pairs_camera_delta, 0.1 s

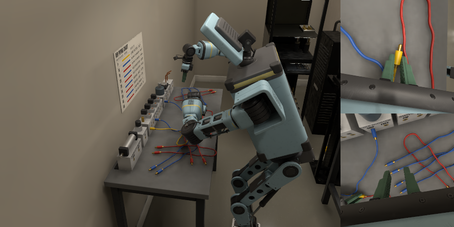R 95 -235 1934, -13 85 51, 22 -48 85, 28. L 183 34 1786, 21 60 77, 90 18 -39, 13. Base. Camera 916, -4 -88 -48

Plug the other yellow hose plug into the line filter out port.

L: position x=-2 y=-25 z=-15 rotation rx=-0.3 ry=-6.1 rz=-3.4 grip=-13 | base forward=+0 left=+0 turn_left=+0.0
